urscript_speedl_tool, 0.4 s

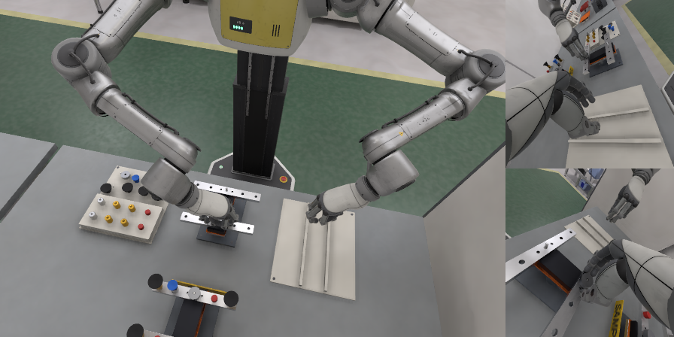R -61 757 381, -1 100 -1, 100 1 -3, 36, tips 14 25 134, 25 77 136, 7 77 135, -11 44 71. L 240 726 388, 0 100 0, 98 0 18, 40, tips 14 -23 134, 26 -79 135, 7 -79 135, -11 -43 71. Base. Camera 860, 4 80 60, 100 -5 0

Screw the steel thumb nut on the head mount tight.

speedl(in_tool([0.002, 0.001, -0.001, -0.02, 0.00, -1.85]), a=5) # right
rq_move(166) # right
set_thumb([0.000, 0.000, 0.000]) # right
set_index([0.000, 0.000, 0.000]) # right
set_middle([0.000, 0.000, 0.000]) # right
set_ring([0.000, 0.000, 0.000]) # right
speedl(in_tool([0.000, 0.000, 0.000, 0.00, 0.00, 0.00]), a=5) # left
rq_move(158) # left
set_thumb([0.000, 0.000, 0.000]) # left
set_index([0.000, 0.000, 0.000]) # left
set_middle([0.000, 0.000, 0.000]) # left
set_ring([0.000, 0.000, 0.000]) # left
set_base([0.000, 0.000, 0.000])
